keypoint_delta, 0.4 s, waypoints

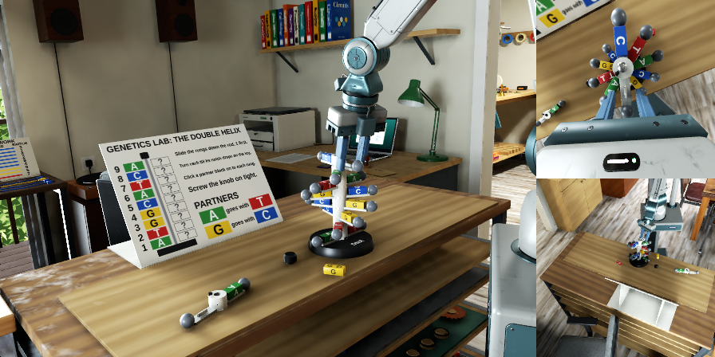R 162 192 949, -11 96 25, 93 1 37, 36. Camera 401, -1 22 98, 100 6 0

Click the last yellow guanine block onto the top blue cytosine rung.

R502489497499500498499501499
